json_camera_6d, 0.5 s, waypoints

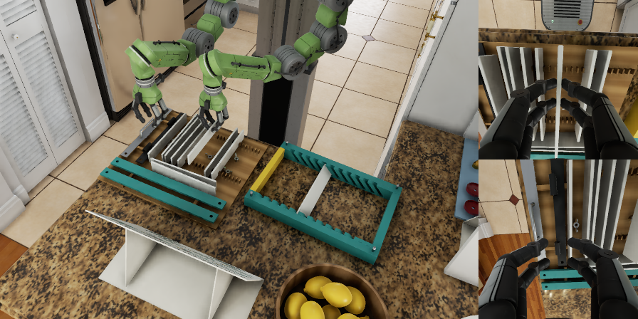R -303 -140 1397, -3 69 72, 88 36 -30, 29, tips 18 -23 147, 18 23 147, -18 23 147, -18 -22 146. L -93 -124 1447, -4 69 72, 90 33 -27, 1, tips 18 10 146, 18 -8 146, -18 -8 147, -18 9 147. Base. Camera 1053, 3 -69 -72
{"right": {"position": [-0.303, -0.140, 1.397], "rotation": [0.466, -0.627, 0.624, 0.884, 0.356, -0.303], "gripper": 0.029, "thumb": [0.018, -0.023, 0.147], "index": [0.018, 0.023, 0.147], "middle": [-0.018, 0.023, 0.147], "ring": [-0.018, -0.022, 0.146]}, "left": {"position": [-0.093, -0.124, 1.447], "rotation": [0.429, -0.637, 0.640, 0.903, 0.335, -0.271], "gripper": 0.001, "thumb": [0.018, 0.010, 0.146], "index": [0.018, -0.008, 0.146], "middle": [-0.018, -0.008, 0.147], "ring": [-0.018, 0.009, 0.147]}, "base": [0.000, 0.000, 0.000]}

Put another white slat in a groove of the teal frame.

{"right": {"position": [-0.303, -0.140, 1.397], "rotation": [0.466, -0.627, 0.624, 0.884, 0.356, -0.302], "gripper": 0.029, "thumb": [0.018, -0.023, 0.147], "index": [0.018, 0.023, 0.146], "middle": [-0.018, 0.023, 0.146], "ring": [-0.018, -0.023, 0.146]}, "left": {"position": [-0.092, -0.140, 1.432], "rotation": [0.429, -0.639, 0.638, 0.903, 0.333, -0.273], "gripper": 0.000, "thumb": [0.018, -0.003, 0.140], "index": [0.018, 0.011, 0.136], "middle": [-0.018, 0.012, 0.136], "ring": [-0.018, -0.011, 0.136]}, "base": [0.000, 0.000, 0.000]}
